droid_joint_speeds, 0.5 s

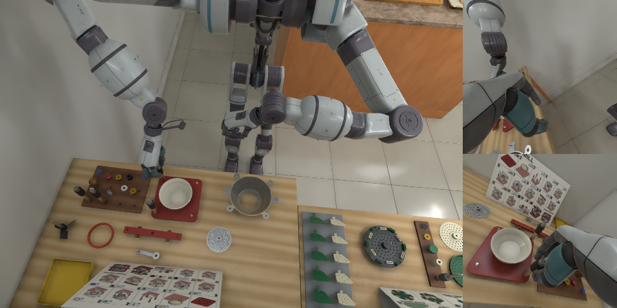R joints -37 123 10 130 27 -47 114, 532 -369 132, -2 0 -100, 97 -25 -2, 24, tips 21 35 153, 34 80 155, 9 79 154. L joints 75 38 -80 133 70 -60 0, 378 -80 197, -1 -3 -100, 3 100 -3, 23, tips 21 -28 153, 22 -88 154, 9 -54 93. Torso joints 544. Base. Camera 996 -63 1113, -50 -2 -87, -10 99 3

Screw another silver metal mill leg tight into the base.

[0.10, 0.10, -0.26, -0.48, -0.67, 1.77, -0.98, 0.78, 0.000, 0.000, 0.000, 0.000, 0.003, 0.000, 0.000, 0.005, 0.002, 0.00, 0.00, 0.00, 0.00, 0.00, 0.00, 0.00, 0.80, 0.000, 0.000, 0.000, 0.000, 0.000, 0.000, 0.000, 0.000, 0.000, 0.001, 0.000, 0.000, 0.000]
